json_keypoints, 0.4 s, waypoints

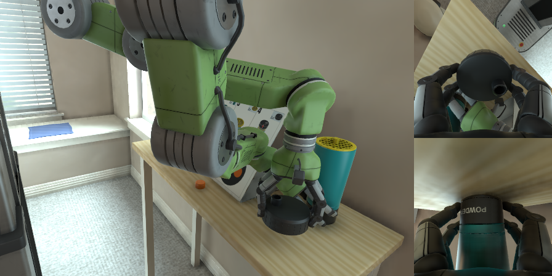R 551 -147 28, 61 -50 -61, 64 77 0, 69, tips 18 -45 147, 18 40 146, -18 40 147, -18 -43 147. L 392 -160 81, 1 -1 -100, -63 78 -1, 85, tips 19 53 147, 18 -48 147, -18 -49 147, -18 53 147. Base. Camera -41 -446 420, 55 76 -35, 82 -57 5
{"right": {"points": [478.4, -86.6, 102.3, 523.0, -181.1, 28.4, 579.8, -112.5, 28.6], "thumb": [18.5, -44.8, 146.7], "index": [18.4, 40.3, 146.3], "middle": [-18.4, 39.5, 146.5], "ring": [-18.4, -43.3, 146.7]}, "left": {"points": [390.8, -158.7, 200.9, 358.6, -118.8, 80.3, 424.6, -200.6, 81.4], "thumb": [18.5, 53.1, 147.2], "index": [18.4, -48.0, 146.9], "middle": [-18.4, -48.6, 146.8], "ring": [-18.4, 52.8, 146.5]}, "base": [0.0, 0.0, 0.000]}

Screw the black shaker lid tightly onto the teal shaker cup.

{"right": {"points": [478.2, -86.5, 102.3, 527.5, -175.4, 28.5, 575.1, -118.0, 28.8], "thumb": [18.4, -31.8, 145.9], "index": [18.4, 17.0, 142.4], "middle": [-18.4, 17.3, 142.0], "ring": [-18.4, -15.9, 141.8]}, "left": {"points": [404.7, -189.5, 298.1, 376.6, -154.8, 177.9, 433.4, -225.3, 178.4], "thumb": [18.2, 39.9, 147.0], "index": [18.4, -24.0, 144.5], "middle": [-18.4, -23.7, 144.4], "ring": [-18.4, 24.9, 144.5]}}
